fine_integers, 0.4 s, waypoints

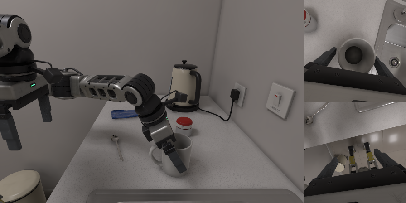R 341 10 1061, 0 0 -100, 0 -100 0, 110. L 687 48 968, 48 4 -88, 8 -100 0, 110. Camera 607 -348 1275, 3 93 -37, 100 -2 2
34112,950,106105,-31406,5,-15,11000,68709,4762,96808,-30199,-1248,-7785,11000

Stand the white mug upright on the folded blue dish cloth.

34096,953,106110,-31404,5,-14,11000,69313,4884,95663,-30184,-1261,-7824,11000
